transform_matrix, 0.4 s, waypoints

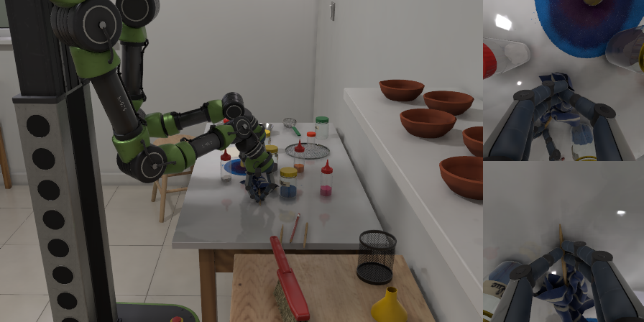R 453 126 17, 0 0 -100, -100 -8 0, 0, tips 0 -9 146, 12 6 147, -12 7 147. L 425 279 57, 0 0 -100, 90 44 0, 0, tips 0 2 141, 12 -3 143, -12 -7 145. Base. Camera 507 -1347 728, -7 93 -37, 100 7 -1
right matrix: 0.079 -0.997 0.002 0.453 -0.997 -0.079 -0.002 0.126 0.003 -0.002 -1.000 0.017; gripper: 0.000; thumb: 0.000 -0.009 0.146; index: 0.012 0.006 0.147; middle: -0.012 0.007 0.147
left matrix: -0.439 0.898 0.000 0.425 0.898 0.439 0.001 0.279 0.001 0.001 -1.000 0.057; gripper: 0.000; thumb: 0.000 0.002 0.141; index: 0.012 -0.003 0.143; middle: -0.012 -0.007 0.145
base: 0.000 0.000 0.000

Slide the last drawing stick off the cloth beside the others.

right matrix: 0.092 -0.996 0.003 0.452 -0.996 -0.092 -0.001 0.125 0.001 -0.003 -1.000 0.015; thumb: 0.000 -0.007 0.145; index: 0.012 0.003 0.147; middle: -0.012 0.004 0.146
left matrix: -0.439 0.898 0.000 0.425 0.898 0.439 0.001 0.279 0.001 0.000 -1.000 0.057; thumb: 0.000 -0.010 0.135; index: 0.012 0.007 0.139; middle: -0.012 0.008 0.138
